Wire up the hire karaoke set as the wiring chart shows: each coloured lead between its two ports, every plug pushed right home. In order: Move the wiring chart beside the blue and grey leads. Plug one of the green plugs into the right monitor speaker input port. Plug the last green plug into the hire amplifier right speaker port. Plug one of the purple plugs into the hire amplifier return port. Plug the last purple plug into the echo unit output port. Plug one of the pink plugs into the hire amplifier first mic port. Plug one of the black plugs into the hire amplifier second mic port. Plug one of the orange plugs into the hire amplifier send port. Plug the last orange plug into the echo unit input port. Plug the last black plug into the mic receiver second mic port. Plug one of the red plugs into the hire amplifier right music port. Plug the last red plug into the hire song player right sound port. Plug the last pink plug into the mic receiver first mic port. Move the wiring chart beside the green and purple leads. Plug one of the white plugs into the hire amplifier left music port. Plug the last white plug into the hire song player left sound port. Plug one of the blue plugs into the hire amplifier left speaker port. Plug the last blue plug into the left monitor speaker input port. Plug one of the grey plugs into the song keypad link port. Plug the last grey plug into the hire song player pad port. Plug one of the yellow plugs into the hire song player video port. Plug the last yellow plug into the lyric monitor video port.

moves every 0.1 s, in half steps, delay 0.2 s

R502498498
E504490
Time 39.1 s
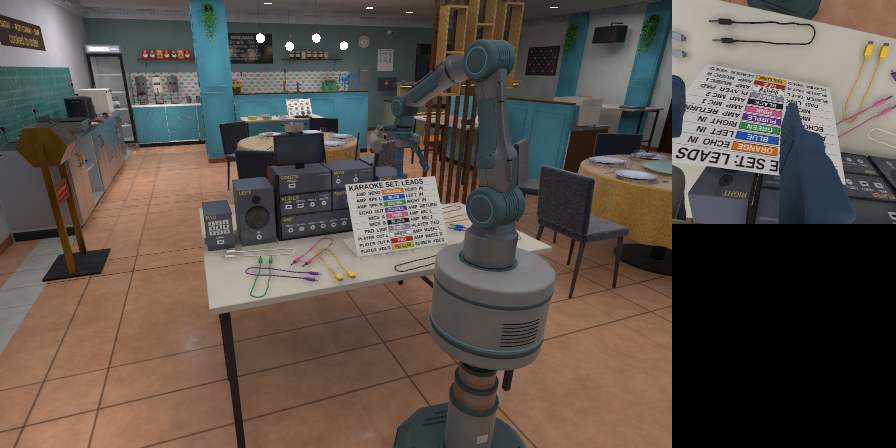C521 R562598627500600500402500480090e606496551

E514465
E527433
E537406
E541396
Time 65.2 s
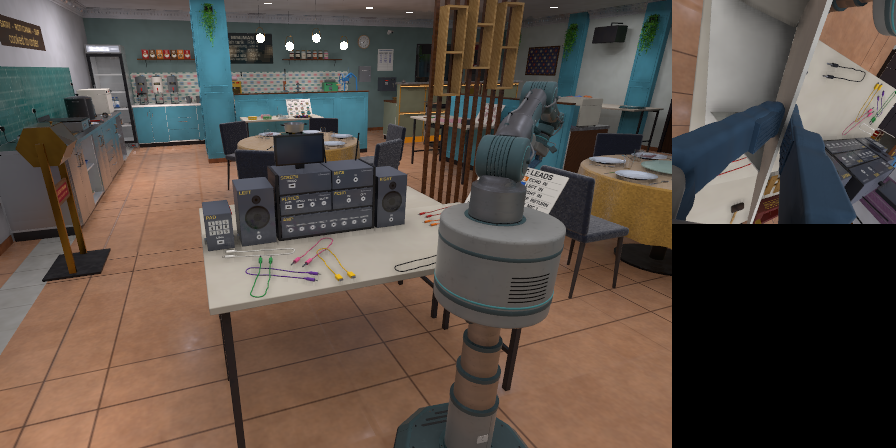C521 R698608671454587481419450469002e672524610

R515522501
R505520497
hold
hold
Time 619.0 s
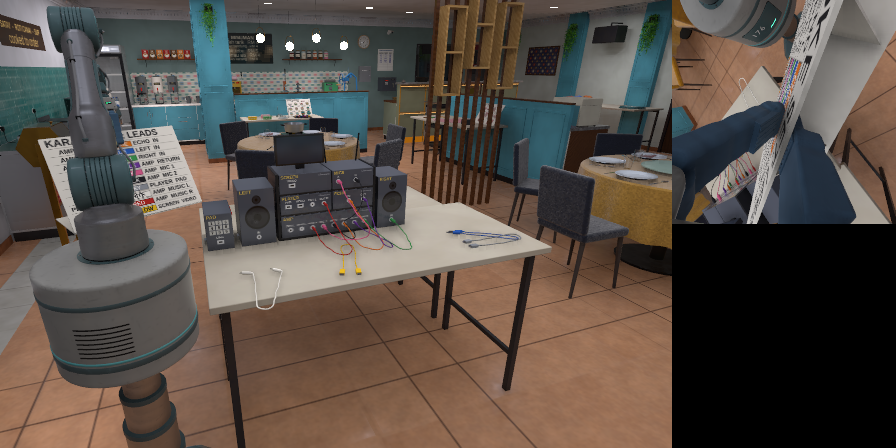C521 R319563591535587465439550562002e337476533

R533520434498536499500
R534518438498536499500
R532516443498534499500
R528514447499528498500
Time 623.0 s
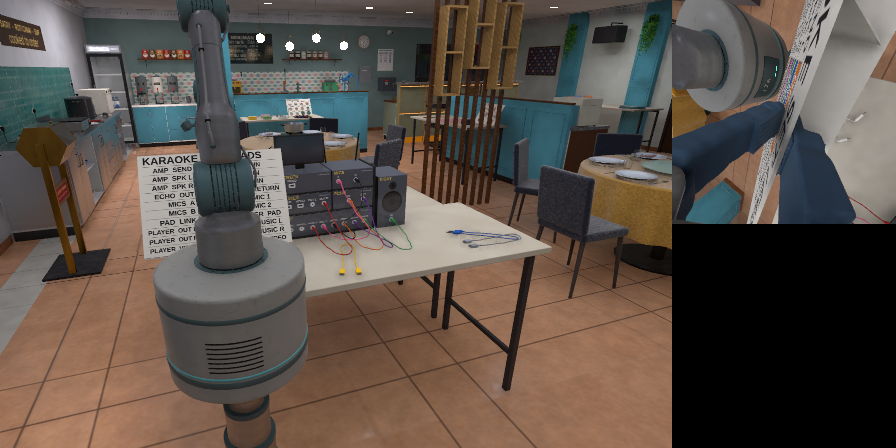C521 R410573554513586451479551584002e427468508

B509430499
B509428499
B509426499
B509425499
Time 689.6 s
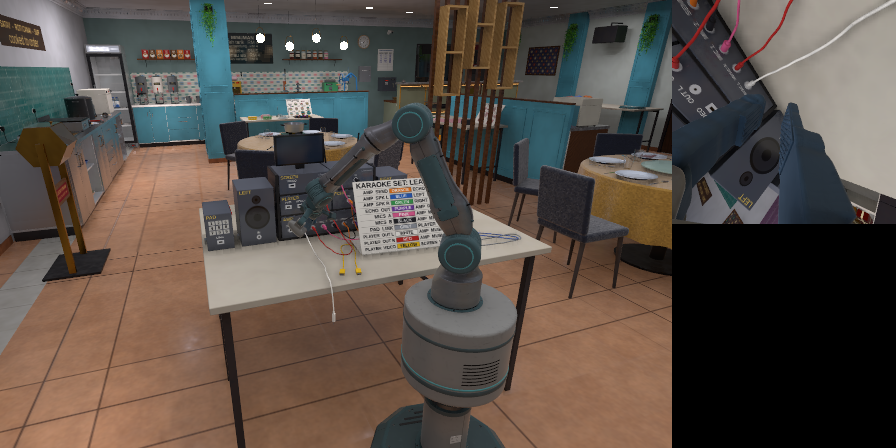C521 R472643615478572566451550429022e556537547

R518476445509474478500
R518478444509474476500
R515478445508474477500
R514486447510474475500
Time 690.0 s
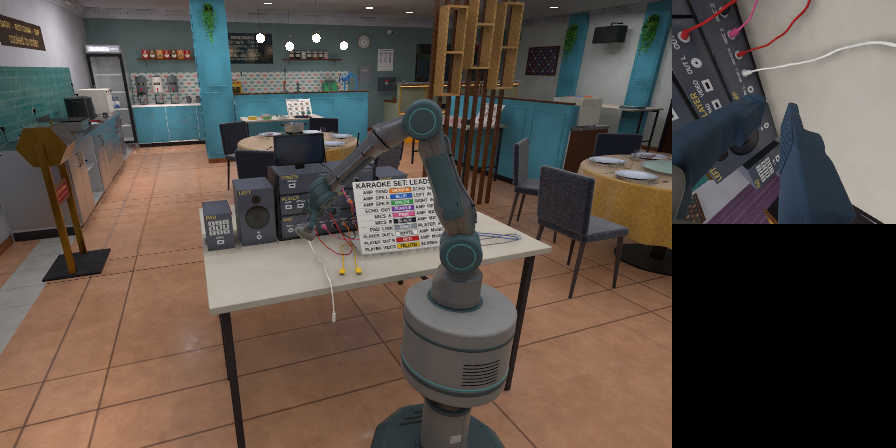C521 R475638603478571567475562426022e562534541

R514496450509474475500
R516508452510476476500
R516514455509476476500
R515520457511476474500
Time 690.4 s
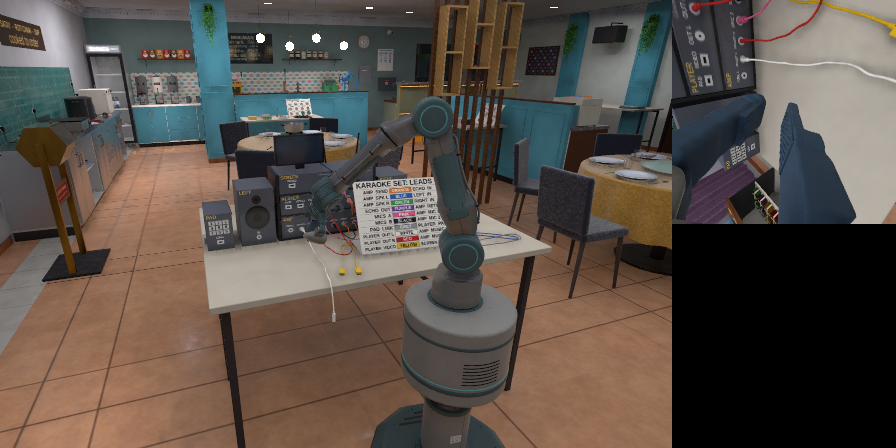C521 R478636592477570567501569428022e567532537

R515524457511476474500
R517524457509476476500
R518522460510476476500
R517522459509476475500
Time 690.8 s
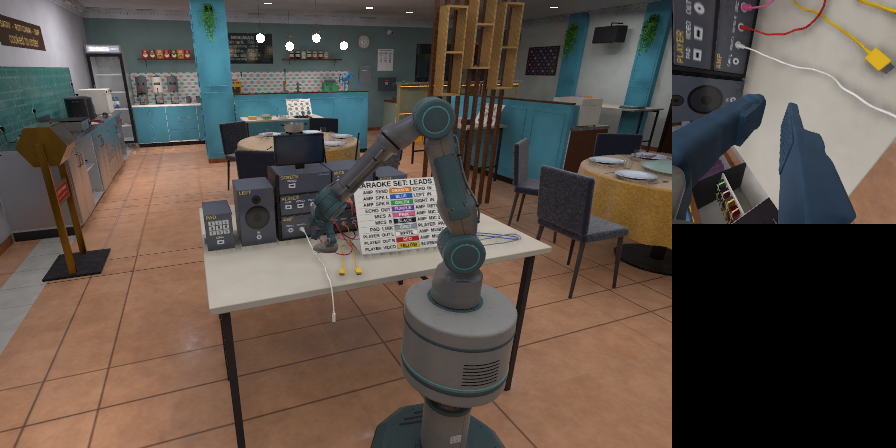C521 R481640583478569569526572436022e565532535

R512522458509474475500
R511522459510474475500
R514524460510476475500
R515522458511476475500
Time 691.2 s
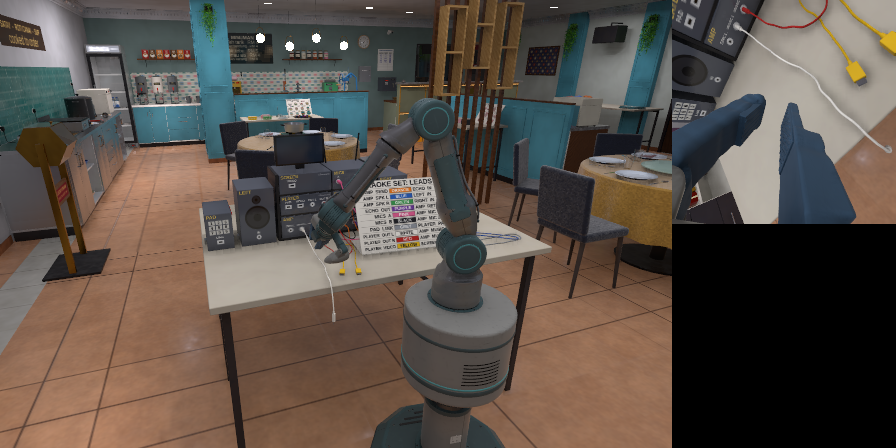C521 R483645574477568570550570449022e564533532

R516520457511476474500
R517522457509476475500
R516524457510476475500
R514524456510476474500
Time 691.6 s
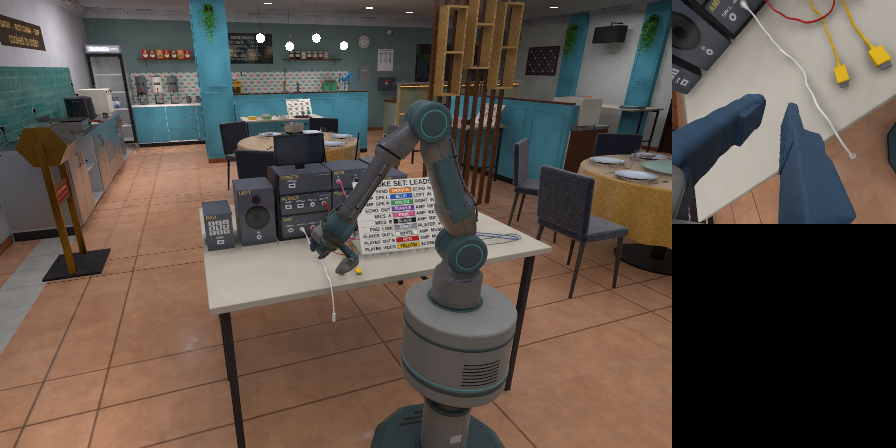C521 R486650565477566571570562465022e560534528

R512524458509476474500
R513524459509476476500
R514530463509476475500
R512538468510476474500
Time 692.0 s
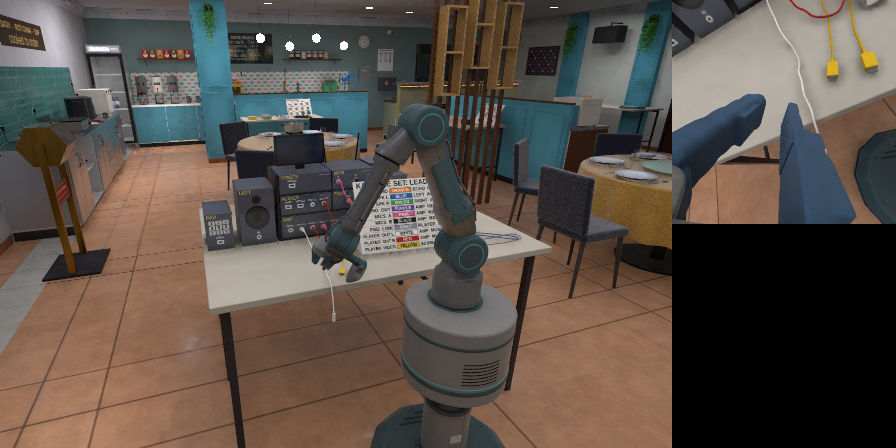C521 R489656556476565572585549483022e557536523

R512548474509476473500
R511558480507476475500
R511566485507476474500
R511568488508476473500
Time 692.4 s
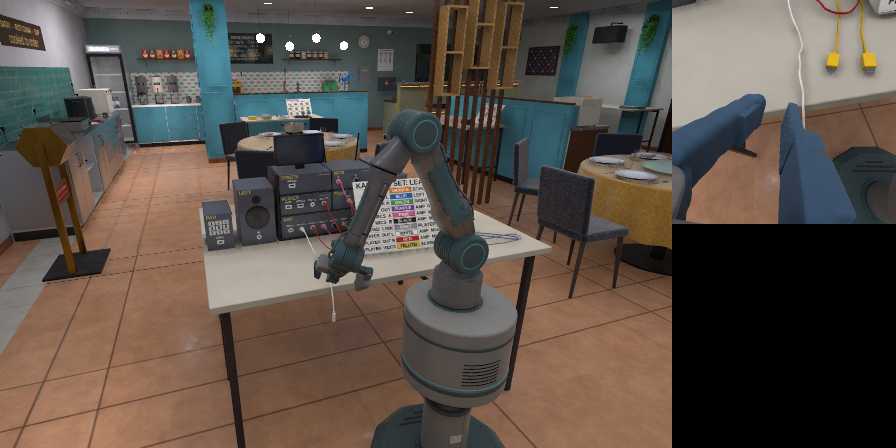C521 R491664550476564573595532503022e550540517

R509566485508476473500
R506562486507478476500
R505558493504482480500
R503548496505488487500
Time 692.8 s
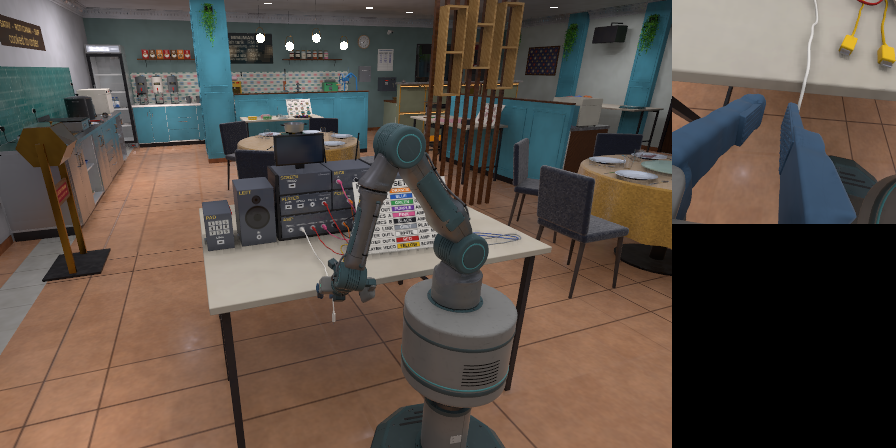C521 R493678546476564573597513521022e539548511

R502534499502492490500
R502516499
R502504501
hold
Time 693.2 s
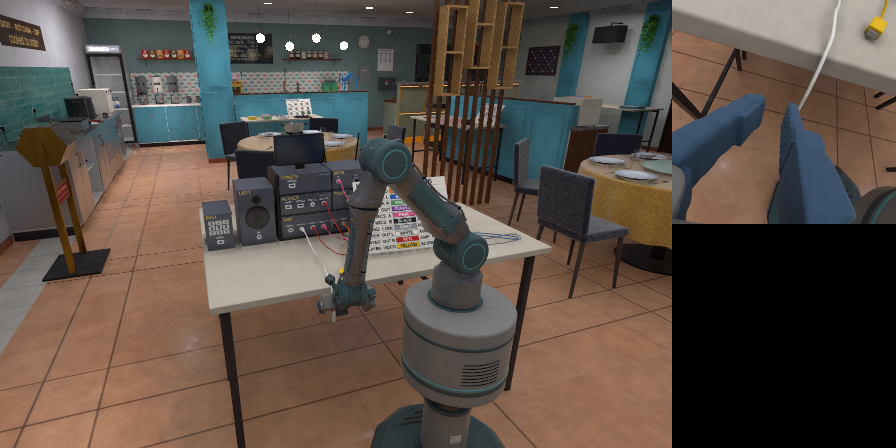C521 R493689545476564573595501531022e530556507

hold
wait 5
R507502504
R513504506
R520510509
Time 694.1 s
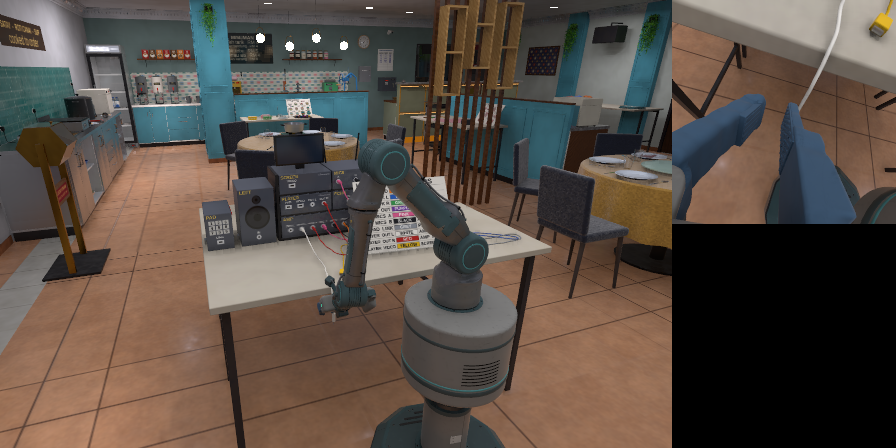C521 R493690545476565572595500531022e530556507

R526512511
R526512511
R523510508
R518506504500498500500
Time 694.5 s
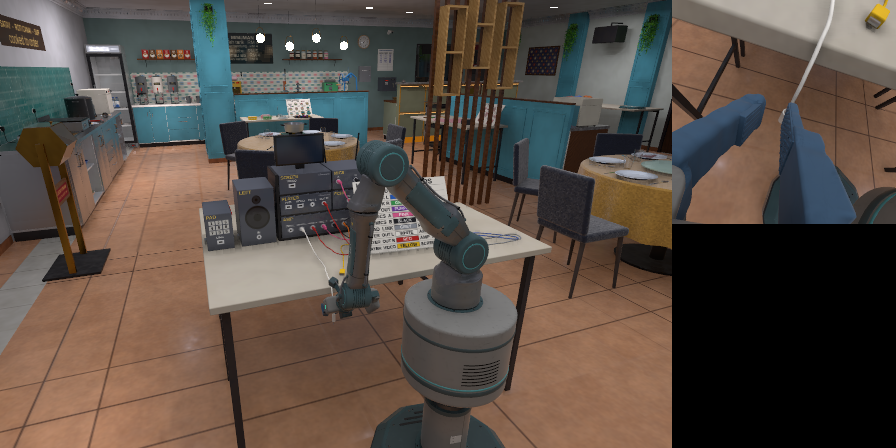C521 R497692547476565572595500532022e529557506

R513502504
R509500503
hold
hold
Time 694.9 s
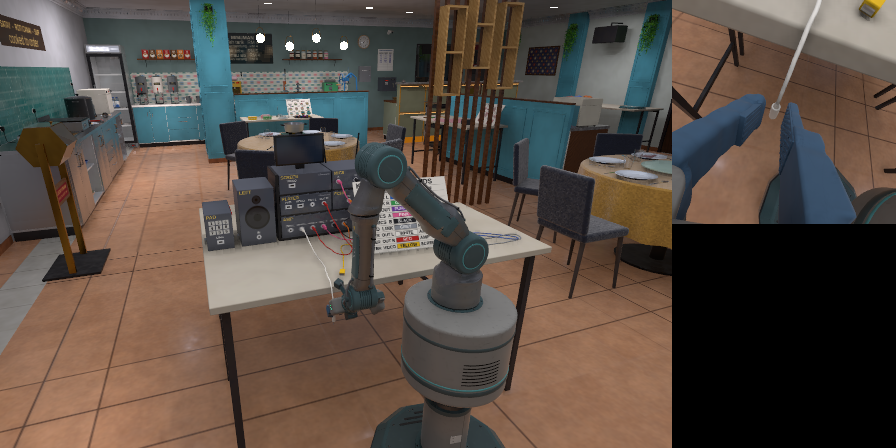C521 R500694548475565572595500532022e528558506

hold
R499504504
R496510507502502501500
R493514514
R492514518
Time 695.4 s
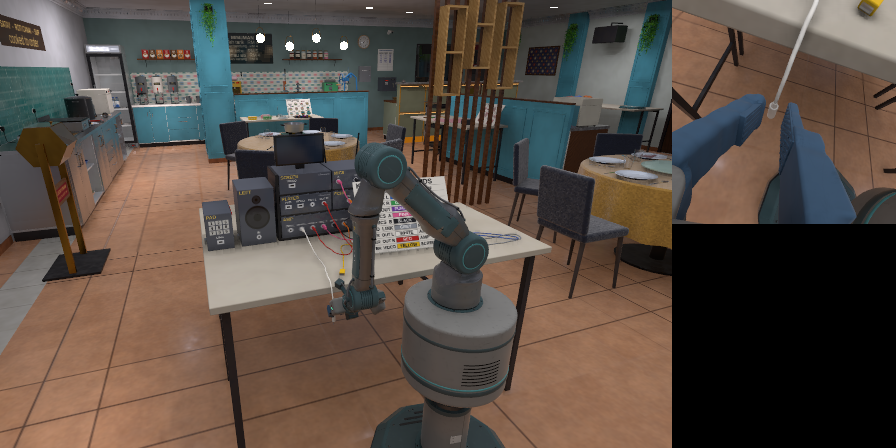C521 R500694549475565572595500532022e527559506

R493516521
R494518519
R494516517
R495514515
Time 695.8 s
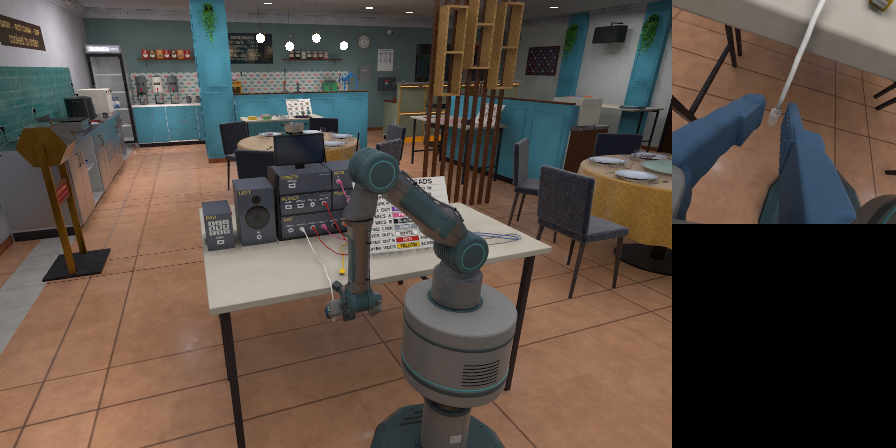C521 R499698552476564573595500531022e523562507

R496510513
R497506509500500500495
R497502503
R498500499
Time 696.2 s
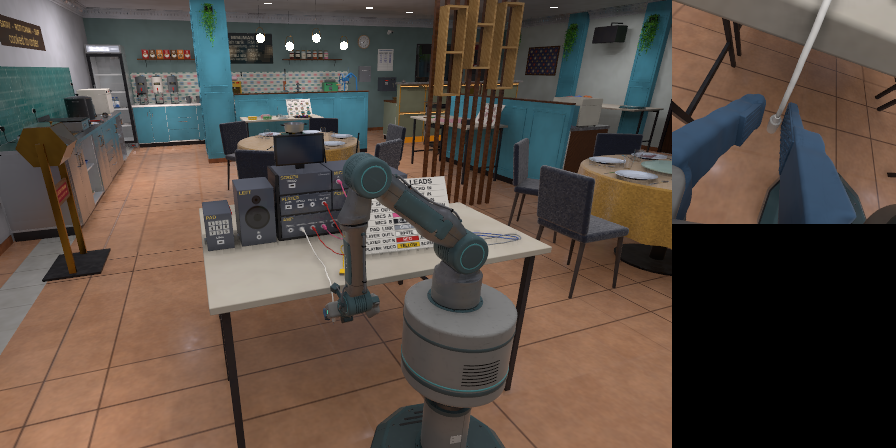C521 R497701555476564573595500531022e519566510

R498496499
R498496499
hold
hold
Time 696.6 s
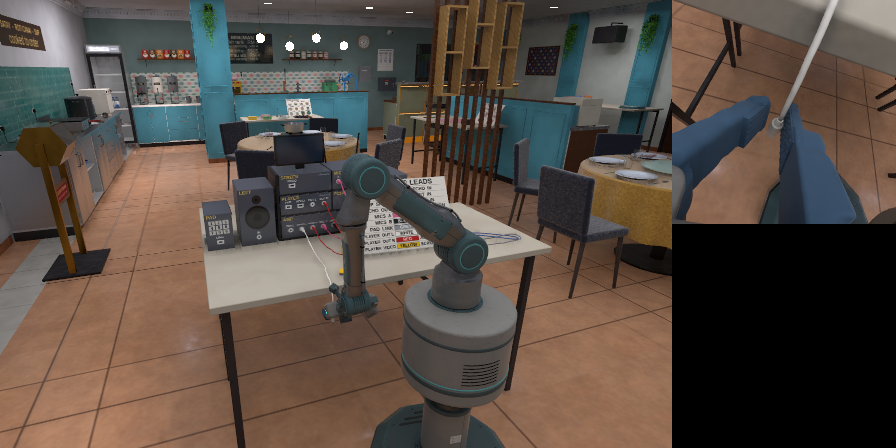C521 R496702556476564573595500531017e519566510

R500498500500500500497
hold
hold
R503498499499500502486
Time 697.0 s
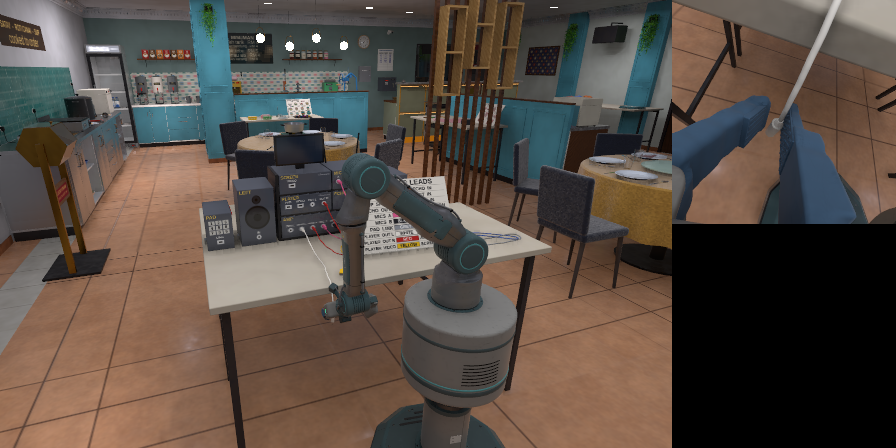C521 R496702556476564573595500531012e519566510

hold
R502498501500500500500
hold
hold
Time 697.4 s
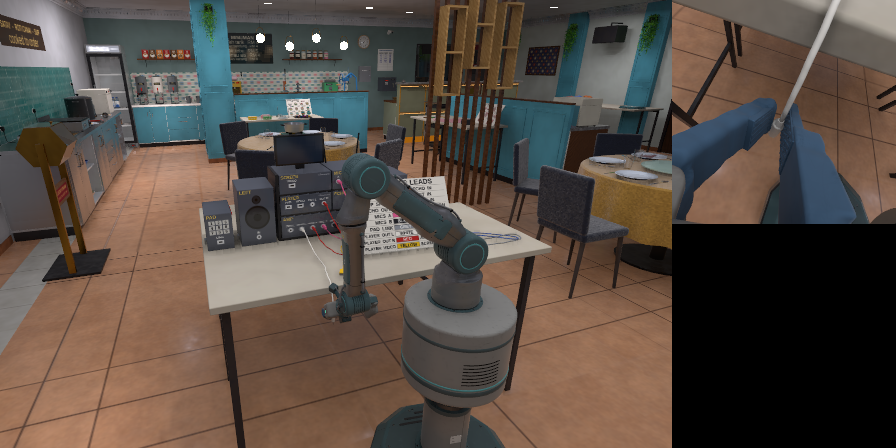C521 R496702556476564573595501531010e519566510

hold
R504478495
R505456491
R506438487499502502500
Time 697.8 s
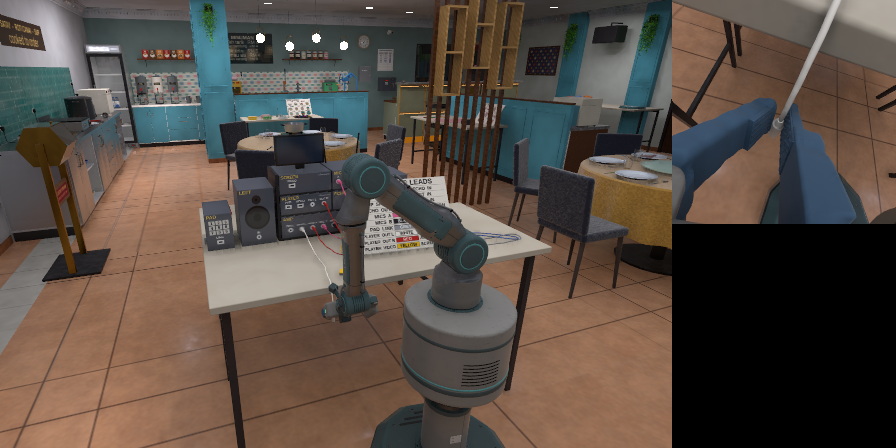C521 R496702556476564573595500531010e519566510

R506430489499504504500
R506426489497508510500
R505426489495514515500
R504430493495518519500
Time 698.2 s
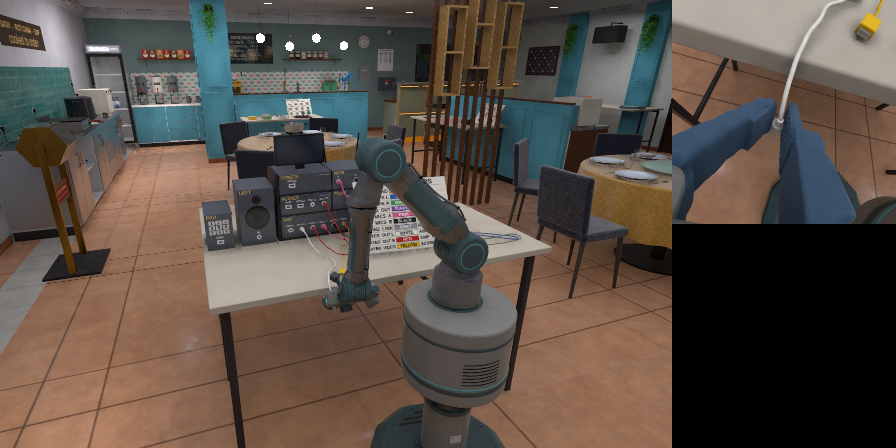C521 R497689553476565572595503530010e528556511

R505432495493520523500
R505436497492522525500
R502438498492522526500
R500440500492522524500
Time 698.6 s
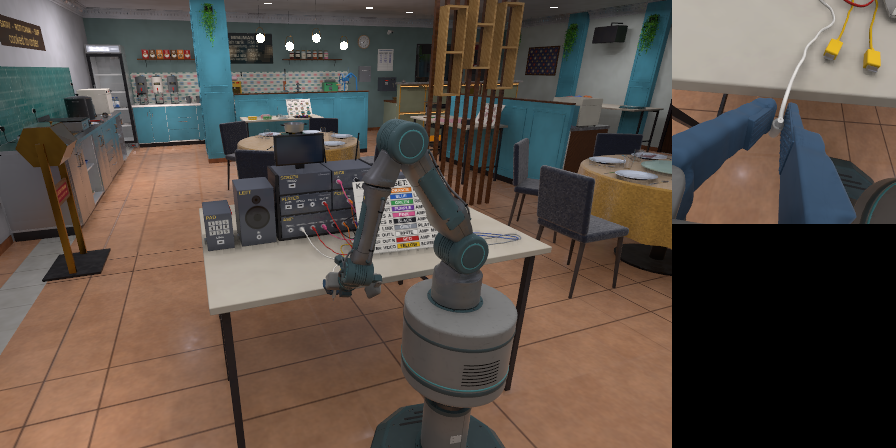C521 R498674552475565572597518517010e542544515

R500442504492524525500
R496448511492524526500
R492454520491522525500
R488464529493522523500
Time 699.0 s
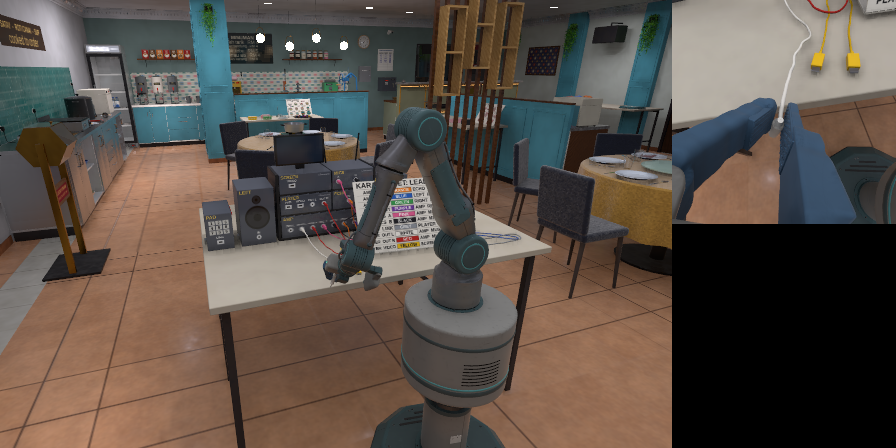C521 R498662552476565572593536499010e554537519

R488472535492524523500
R487476539491524524500
R489474542491522525500
R488474542491522524500
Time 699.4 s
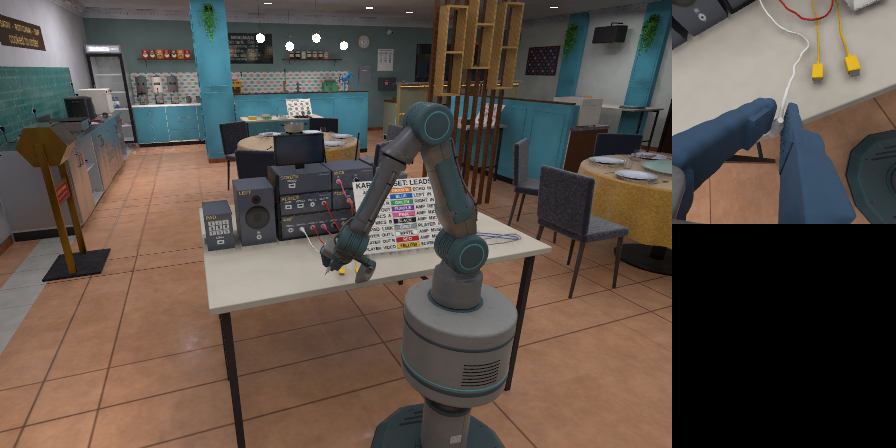C521 R495655558477566572584551480010e560534524

R488476540491522523500
R488476540491522522500
R490474540491522523500
R489474541491524525500
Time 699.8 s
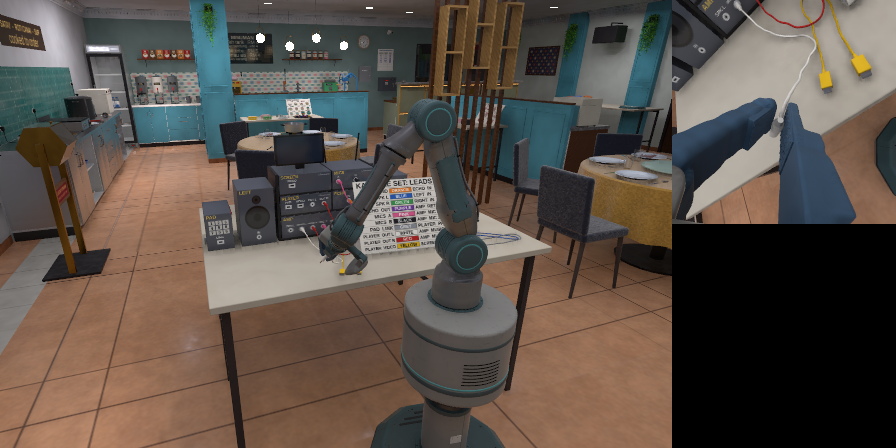C521 R492651567478567571570562464010e564533529

R489476540490524524500
R491474537492522525500
R491472536491522524500
R491474536491522523500
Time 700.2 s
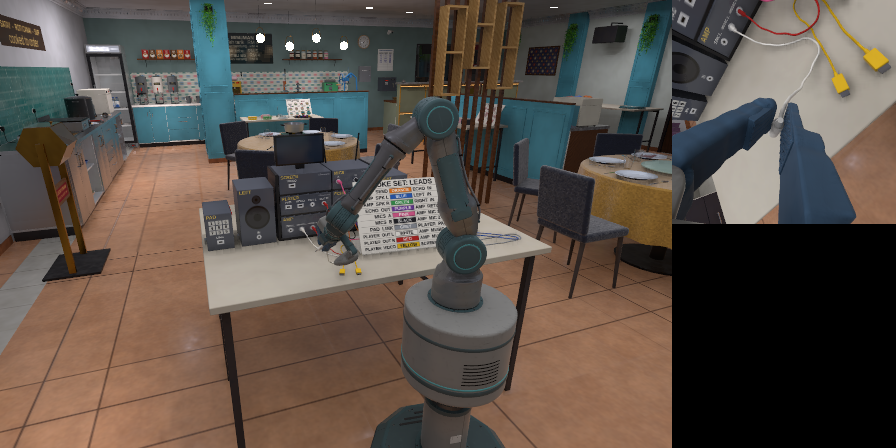C521 R489646576478568570550569448010e567532532

R487476537491524523500
R488476535492524524500
R488474534492522523500
R488474537491522522500
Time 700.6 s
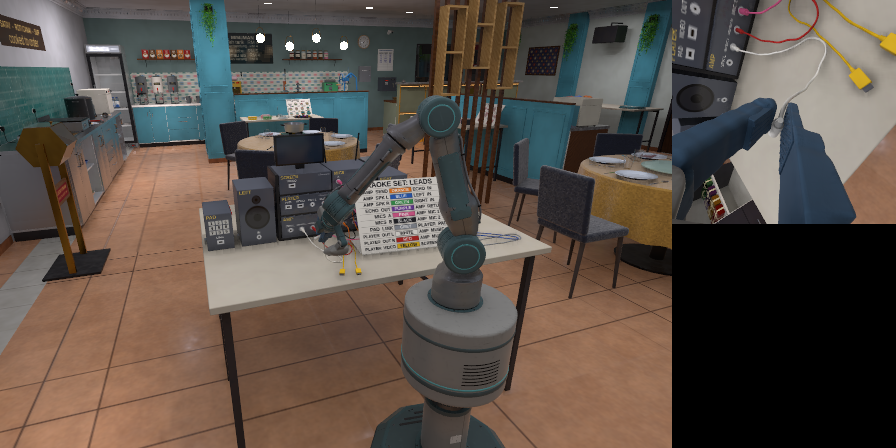C521 R486641584478569569528572436010e569531535

R489474539491522525500
R491478539492524525500
R494482536492524523500
R495488536492524520500
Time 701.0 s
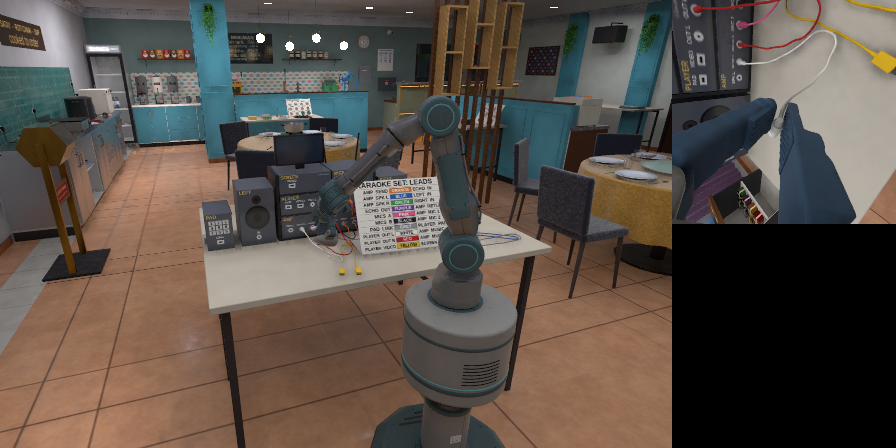C521 R484637592478570567505570429010e570531537

R495494538490524522500
R494496538491524523500
R496498538493524521500
R498498538492526521500
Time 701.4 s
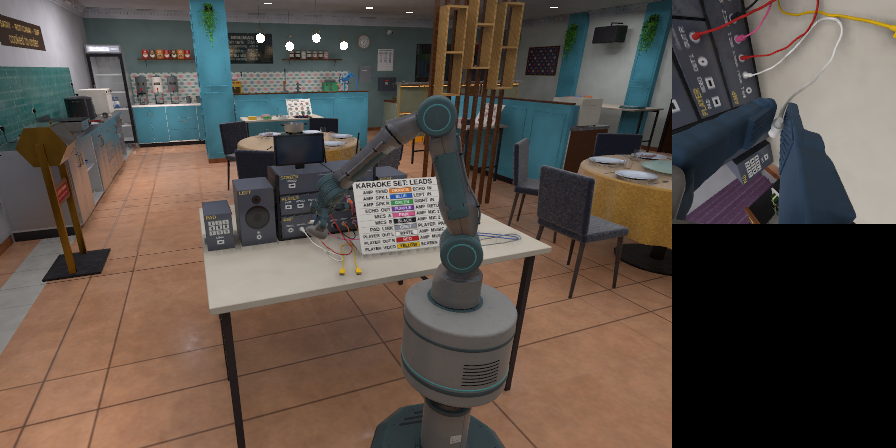C521 R482635600479572566481563425010e570531539

R500498538491526522500
R500498538492524522500
R499496538491524521500
R499498536491524521500
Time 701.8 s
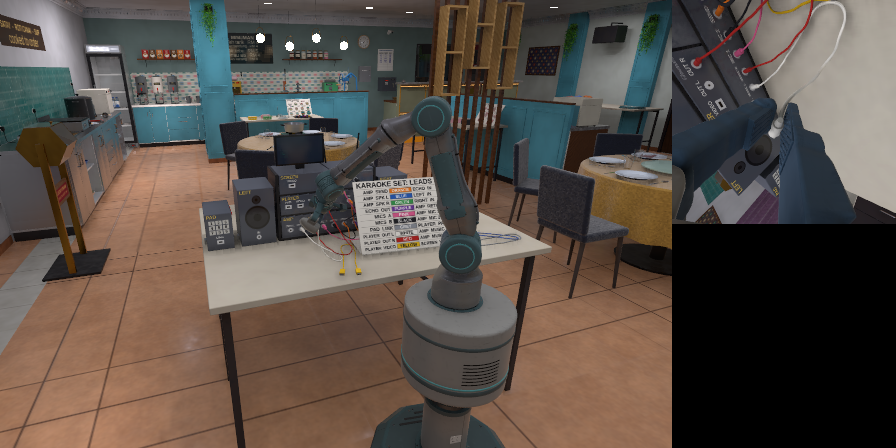C521 R481635609480573565458554427010e567532542

R499498537492526522500
R499500537493526520500
R500500538492524520500
R498498538491524521500
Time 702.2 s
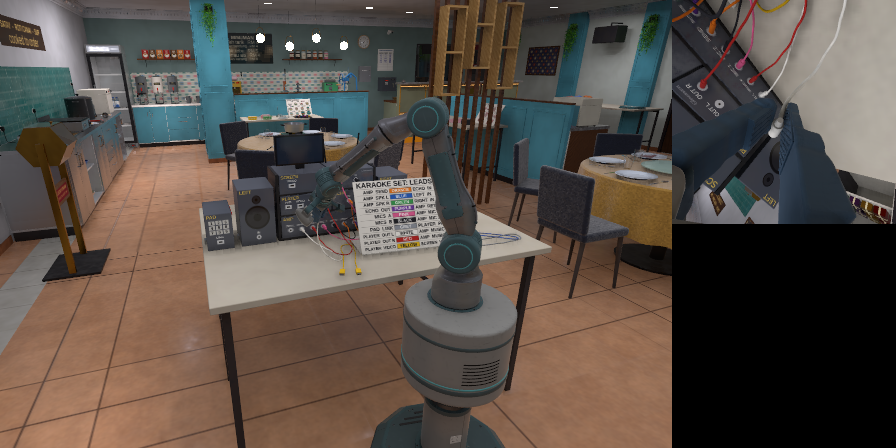C521 R480636617480574564437541434010e565533545

R498498537491526522500
R497498537492526521500
R497498537491524522500
R499498538492524521500
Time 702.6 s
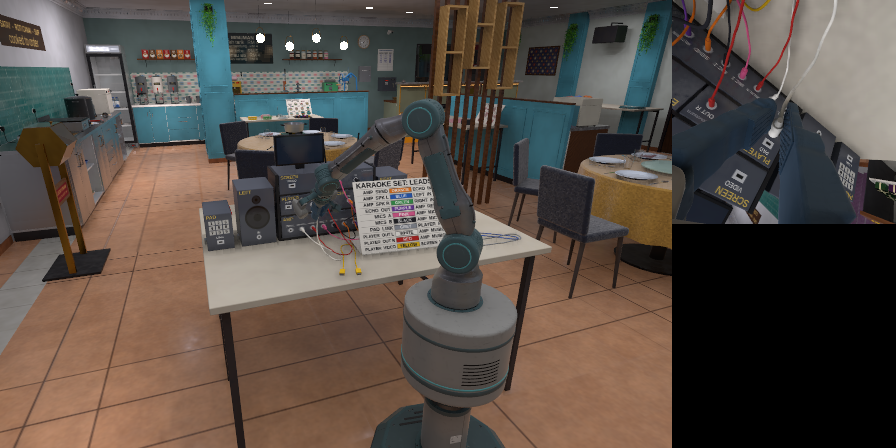C521 R480636625481576562421526445010e563534549

R501498537493524521500
R500498538494524521500
R501502542493520517500
R501508553495514513500
